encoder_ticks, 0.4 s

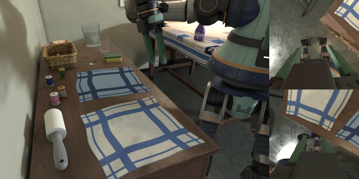R joints 33 84 -10 118 -71 102 -119, 330 -343 172, 5 27 -96, -44 -86 -27, 42. L joints 127 10 -95 93 -54 90 -98, 344 -19 258, 0 0 -100, 0 -100 0, 80. Torso joints 330. Camera 900 -176 398, -80 -35 -50, -40 92 -1
2420,3003,1937,3388,1238,3206,698,42,3492,2157,970,3101,1437,3075,928,80,330

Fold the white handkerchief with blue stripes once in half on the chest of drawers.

2607,2786,1675,3276,1096,3222,847,42,3492,2157,970,3100,1437,3077,928,80,329
